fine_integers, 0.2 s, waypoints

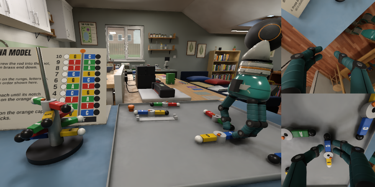R 363 -389 38, 3 13 -99, -97 25 0, 22, tips 0 -20 145, 12 19 146, -12 20 146. L 464 333 291, 0 1 -100, -91 -42 0, 30, tips 0 24 145, 12 -23 147, -12 -23 147. Base. Head -24 15. Camera 191 -38 217, 88 -39 -26, -40 -91 0
36286,-38926,3757,-18521,24005,1276,2237,0,-1994,14479,1151,1929,14619,-1152,1977,14601,46373,33271,29146,-26449,16913,95,2951,0,2395,14530,1151,-2268,14674,-1152,-2266,14684,0,0,0,-4158,2623

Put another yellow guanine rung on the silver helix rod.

36378,-38969,2557,-18529,24019,1233,2539,0,-2207,14575,1152,2067,14723,-1151,2065,14694,46394,33272,29121,-26451,16913,96,2990,0,2404,14526,1152,-2334,14668,-1151,-2278,14679,-7,-7,0,-4150,2623
